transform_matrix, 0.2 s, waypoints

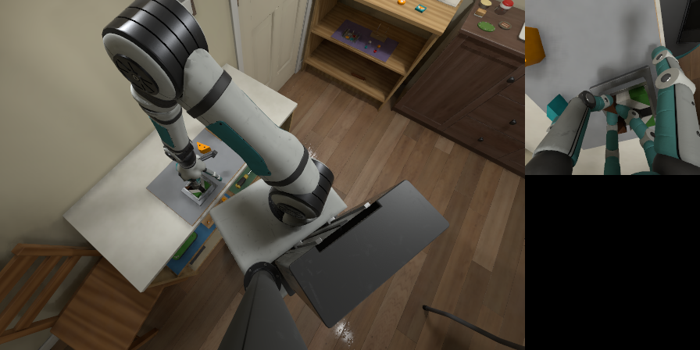R 402 211 62, 2 4 -100, -55 83 2, 10, tips 0 -12 146, 89 -29 145, 8 10 146, -9 11 147, -89 -29 145. Camera -11 158 895, 30 -20 -93, -55 -83 0
matrix: -0.833 -0.553 0.021 0.402 -0.552 0.833 0.044 0.211 -0.042 0.025 -0.999 0.062; gripper: 0.010; thumb: 0.000 -0.012 0.146; index: 0.089 -0.029 0.145; middle: 0.008 0.010 0.146; ring: -0.009 0.011 0.147; little: -0.089 -0.029 0.145

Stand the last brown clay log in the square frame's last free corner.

matrix: -0.833 -0.553 0.021 0.402 -0.552 0.833 0.044 0.210 -0.042 0.025 -0.999 0.059; gripper: 0.000; thumb: 0.000 -0.005 0.141; index: 0.089 -0.029 0.146; middle: 0.002 0.008 0.143; ring: -0.001 0.003 0.141
